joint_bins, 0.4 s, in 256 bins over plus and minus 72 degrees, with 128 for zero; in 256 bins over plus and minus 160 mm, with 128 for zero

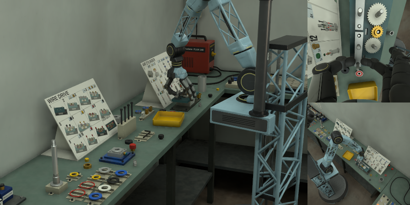R joints -9 24 -23 123 9 34 148, 575 -117 81, -1 -7 -100, -98 -22 3, 12, tips 0 -21 158, 30 95 176, 0 15 160, -30 95 176. Torso joints 480. Base. Camera -812 2098 809, 55 -78 -28, -82 -57 -1

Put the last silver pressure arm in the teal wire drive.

128 129 128 128 128 127 128 0 128 128 128 128 128 128 128 128 128 128 128 128 128 128 128 128
